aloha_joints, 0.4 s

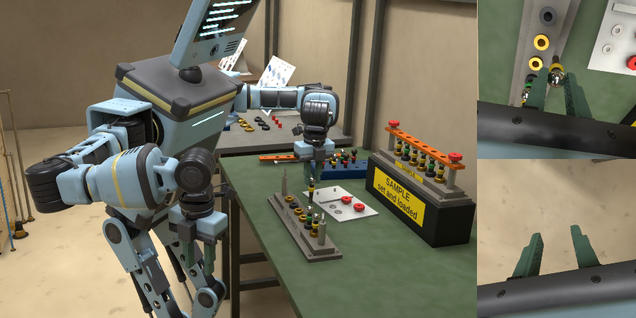R joints 112 79 -79 101 -88 101 -65, 435 -486 180, 0 1 -100, 100 -6 0, 38. L joints 112 30 -84 106 92 -96 33, 456 103 150, 0 1 -100, 69 73 0, 23. Torso joints 440. Base. Camera 913 -1187 731, -45 82 -36, 88 48 0
[1.963, 0.521, -1.464, 1.859, 1.597, -1.681, 0.580, 0.21, 1.961, 1.383, -1.371, 1.765, -1.529, 1.756, -1.127, 0.35, 0.440, 0.000, 0.000, 0.000]

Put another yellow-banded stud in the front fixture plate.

[1.953, 0.391, -1.465, 1.795, 1.577, -1.677, 0.576, 0.00, 1.961, 1.383, -1.370, 1.766, -1.529, 1.756, -1.126, 0.35, 0.440, 0.000, 0.000, 0.000]
